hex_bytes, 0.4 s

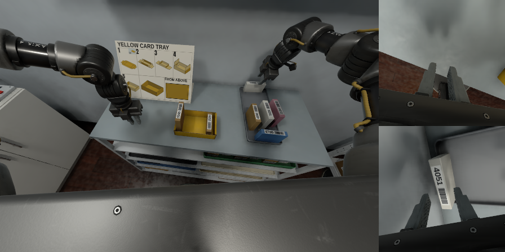R 411 477 619, 2 94 34, -5 34 -94, 42. L -253 492 330, 0 100 0, 100 0 8, 22. Base. Head -3 58. Camera 589, 0 85 53, 100 0 0

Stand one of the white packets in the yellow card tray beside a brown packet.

8097FD8958008008009E8800800800800800800CDB800800800800800
